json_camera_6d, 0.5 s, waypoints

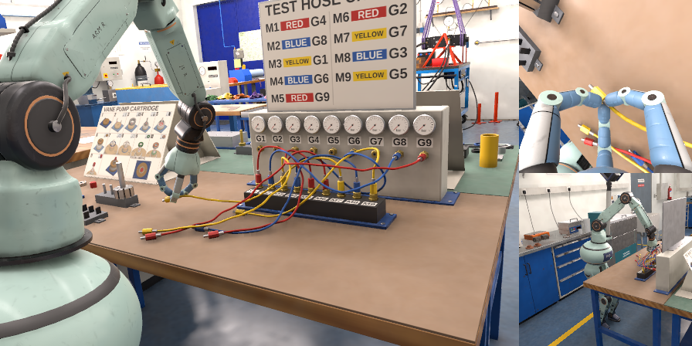R -231 69 1126, -30 88 38, 89 40 -23, 7, tips 0 -14 129, 10 3 132, -10 3 132. Base. Camera 1179, -9 -96 -25
{"arm": {"position": [-0.231, 0.069, 1.126], "rotation": [0.348, -0.267, 0.899, 0.889, 0.400, -0.225], "gripper": 0.007, "thumb": [0.000, -0.014, 0.129], "index": [0.010, 0.003, 0.132], "middle": [-0.010, 0.003, 0.132]}, "base": [0.000, 0.000, 0.000]}

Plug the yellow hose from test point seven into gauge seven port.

{"arm": {"position": [-0.221, -0.007, 1.100], "rotation": [0.469, -0.272, 0.840, 0.833, 0.454, -0.318], "gripper": 0.000, "thumb": [0.000, -0.010, 0.129], "index": [-0.002, -0.001, 0.125], "middle": [0.001, -0.001, 0.125]}, "base": [0.000, 0.000, 0.000]}
